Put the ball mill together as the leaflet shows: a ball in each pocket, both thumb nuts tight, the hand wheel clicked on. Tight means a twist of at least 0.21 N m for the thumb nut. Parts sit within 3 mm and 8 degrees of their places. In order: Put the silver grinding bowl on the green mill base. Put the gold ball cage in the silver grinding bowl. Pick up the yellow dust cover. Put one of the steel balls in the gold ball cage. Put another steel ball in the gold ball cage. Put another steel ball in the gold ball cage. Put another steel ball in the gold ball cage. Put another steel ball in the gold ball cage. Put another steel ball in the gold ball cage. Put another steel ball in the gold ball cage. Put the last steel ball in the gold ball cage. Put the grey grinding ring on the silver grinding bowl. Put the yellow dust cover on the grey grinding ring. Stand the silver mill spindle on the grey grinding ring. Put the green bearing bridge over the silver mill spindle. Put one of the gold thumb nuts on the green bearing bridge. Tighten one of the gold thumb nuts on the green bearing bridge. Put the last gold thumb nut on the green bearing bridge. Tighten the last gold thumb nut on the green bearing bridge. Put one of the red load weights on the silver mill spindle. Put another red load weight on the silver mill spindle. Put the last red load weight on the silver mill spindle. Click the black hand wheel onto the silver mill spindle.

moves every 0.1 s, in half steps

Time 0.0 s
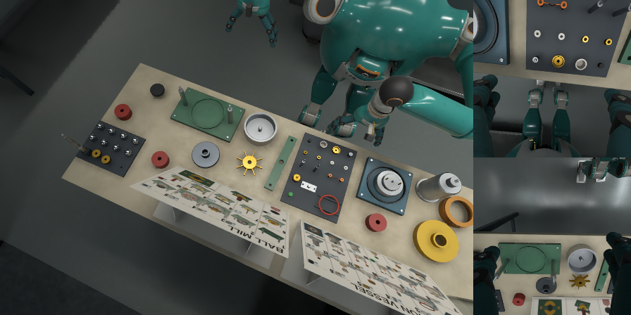C570 R512661414500600500594500466126t500425646i512574647m488574647e527610486 L594693343500600500406500534126t500575645i512426647m488426647e664655329

hold
R500504496500498500500
R500508487500496500500e480510491
R499518473500492500500e455526479
R502528459500490500500e432542466
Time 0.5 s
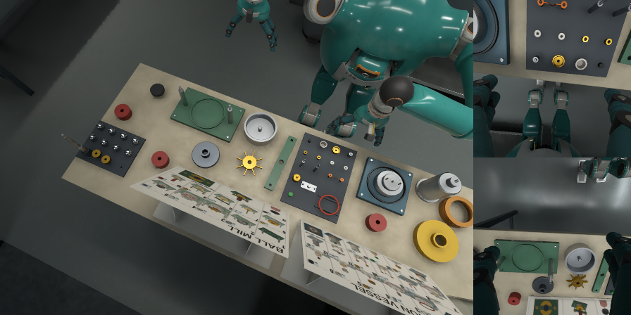C570 R512664410500600500595500470126t500425646i512574647m488574647e522612484 L594693343500600500406500534126t500575645i512426647m488426647e664655329

R499538445500486500500e426546450
R498546433500482500500e435540437
R498548433500480500500e449532434
R500540438500482500500e455534440
R498532446498486499500e467528447
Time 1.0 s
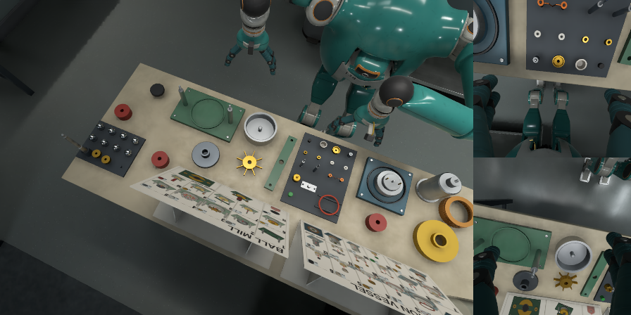C570 R511674395500600500599500484126t500425646i512574647m488574647e506623468 L594693343500600500406500534126t500575645i512426647m488426647e664655329

R499530451498488499500e492500455
R498526453499488502500
R501522456499488502500
R502520463498490499500
R500516476498494499500
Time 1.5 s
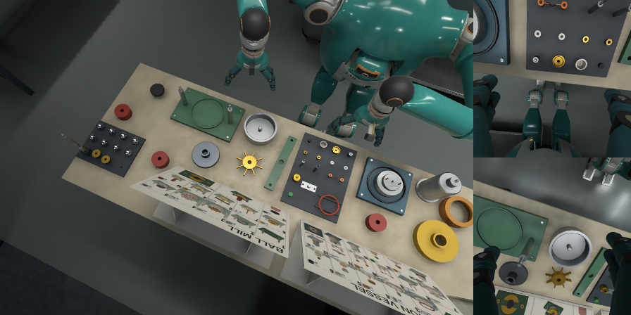C570 R511681383500600500600500495126t500425646i512574647m488574647e508619457 L594693343500600500406500534126t500575645i512426647m488426647e664655328

R500512485500496500500
R502506492
hold
hold
hold
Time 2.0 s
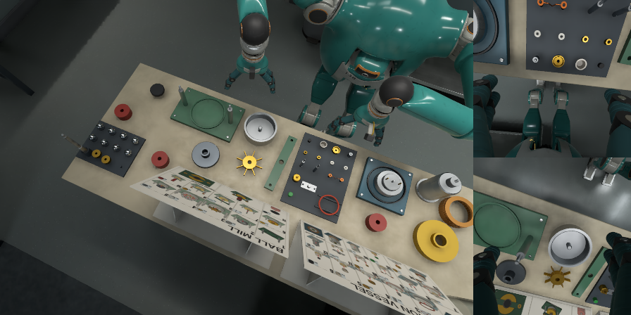C570 R511683381500600500600500497126t500425646i512574647m488574647e509617454 L594693343500600500406500534126t500575645i512426647m488426647e664655328

R503502495498496499500
R507504485498492499500
R514506475500486500500
R518510466500482500500
R523512456499476502500
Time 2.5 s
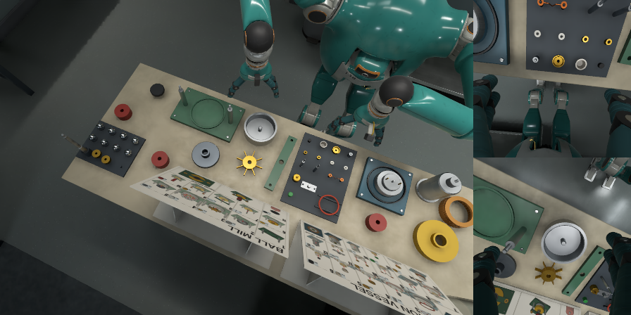C570 R514684375500600500600500509126t500425646i512574647m488574647e511615449 L594693343500600500406500534126t500575645i512426647m488426647e664655328

R529516447499470502500e510498445
R533524443498468499500e500514443
R529536447498470499500e497520446
R519550465498478499500e493524459
R508564482498488499500e490522473
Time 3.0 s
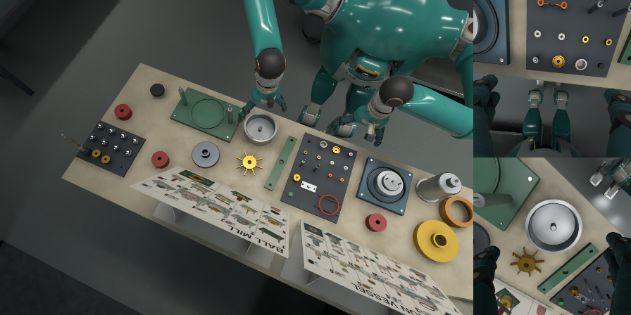C570 R521694362500600499594500533126t500425646i512574647m488574647e512617435 L594693343500600500406500534126t500575645i512426647m488426647e664655329

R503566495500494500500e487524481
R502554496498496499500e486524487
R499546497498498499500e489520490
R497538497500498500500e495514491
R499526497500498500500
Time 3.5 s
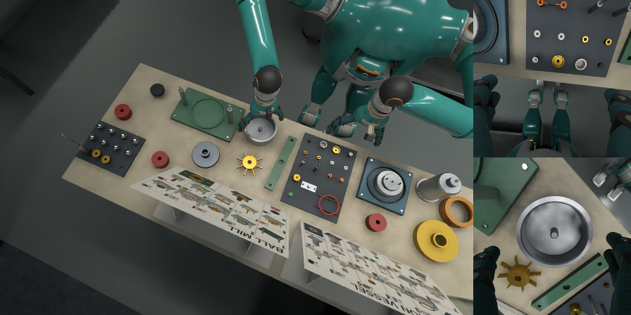C570 R521707361500600499593500536126t500425646i512574647m488574647e510622430 L594694343500600500406500534126t500575645i512426647m488426647e664655329

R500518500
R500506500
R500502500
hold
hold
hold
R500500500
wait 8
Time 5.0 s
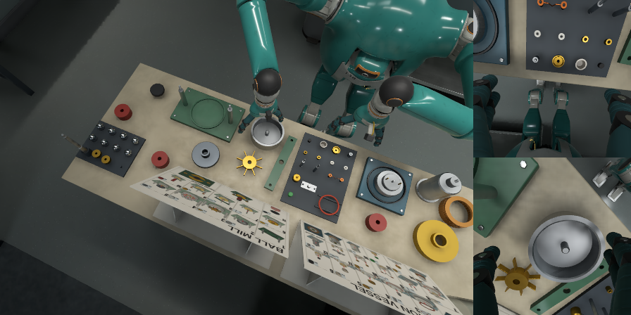C570 R521709361500600499593500536126t500425646i512574647m488574647e510623430 L594693343500600500406500534126t500575645i512426647m488426647e664655328

R509504495
R520508490e503504484
R532516484e505510476
R535524481e505516469
R524532487e498522475
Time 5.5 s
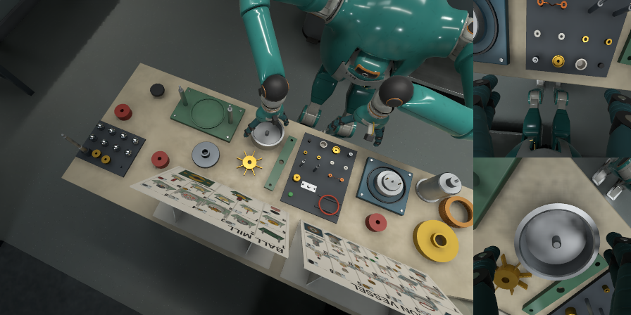C570 R526712359500600499593500536126t500425646i512574647m488574647e511625425 L594694343500600500406500534126t500575645i512426647m488426647e664655328

R510532493500498500500e492524485
R501528498e491522491
R500522500500500500500e493516497
Re496508500
hold
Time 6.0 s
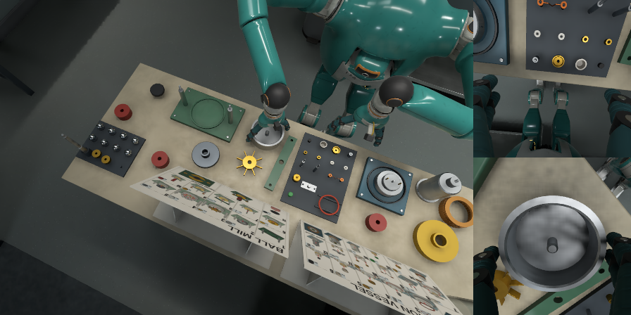C570 R528718357500600500593500537126t500425646i512574647m488574647e509630422 L594693343500600500406500534126t500575645i512426647m488426647e664655329

hold
Rt500504500i500496500m500496500
Rt500512500i500488500m500488500
hold
Rt500505501i500499500m500499500
Rt500508503i500495502m500495502
Rt500519504i500485504m500486504
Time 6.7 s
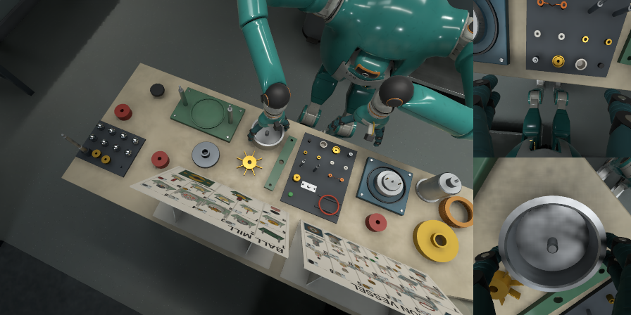C570 R528718357500600500593500537116t500434646i512567647m488566647e509630422 L594693343500600500406500534126t500575645i512426647m488426647e664655329

Rt500526504i500478504m500480504
hold
Rt500527501i500478502m500480502
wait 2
R500492500t500527502i500478503
R502482501
R502464501
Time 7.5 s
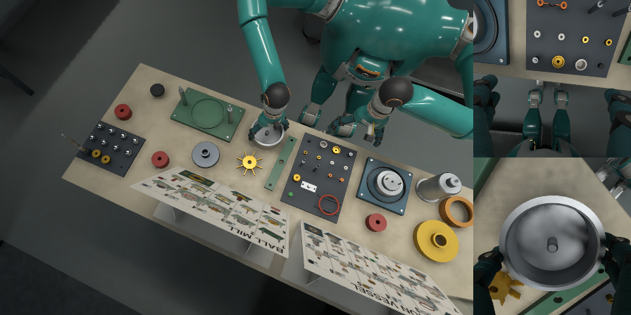C570 R528718357500600500593500537112t500435646i512565647m488564648e509629422 L594694343500600500406500534126t500575645i512426647m488426647e664655329

R503442499
R504424500
R506404501
R503394499
R501396498e503484517
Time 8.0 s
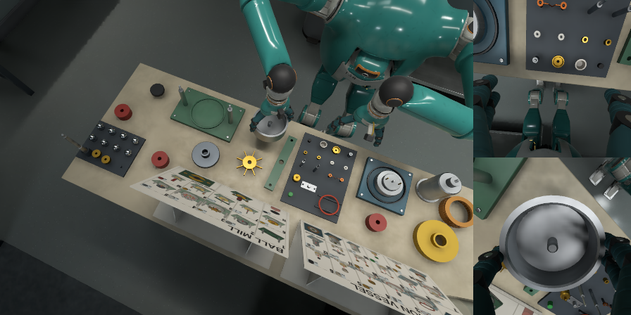C570 R528697357500600499593500537112t500435646i512565647m488564648e510624428 L594693343500600500406500534126t500575645i512426647m488426647e664654329

R497402501e502488514
R489406506500502500500e504486515
R467420513e498490523
R445440523e488500530
R427464528e482508534
